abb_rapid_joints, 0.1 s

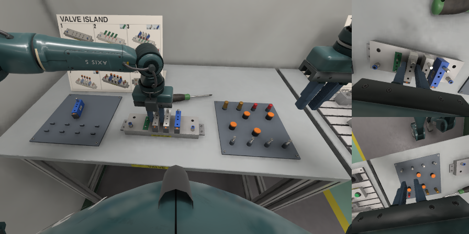R joints 138 68 -121 119 -69 95 -129, 363 -306 191, 0 0 -100, 7 100 0, 20. L joints 99 24 -105 98 -84 77 68, 447 65 46, 0 0 -100, -7 -100 0, 24. Torso joints 358. Base. Head 0 48. Camera 108 0 428, 67 0 -74, 0 -100 0
T_ROB_R: MoveAbsJ [137.5,68.3,-120.6,118.7,-68.9,94.9,-129.4], vmax, fine, tool0;
T_ROB_R: g_MoveTo 19.7;
T_ROB_L: MoveAbsJ [98.9,24.1,-105.3,98.2,-83.7,77.4,68.0], vmax, fine, tool0;
T_ROB_L: g_MoveTo 24.1;
Set_torso [358.4];
Set_base [0.0,0.0,0.0];
Set_head [0.0,48.0];

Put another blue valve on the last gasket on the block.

T_ROB_L: MoveAbsJ [99.1,24.2,-105.2,98.4,-83.5,77.6,68.2], vmax, fine, tool0;
T_ROB_L: g_MoveTo 32.1;
Set_base [-0.1,0.2,0.0];
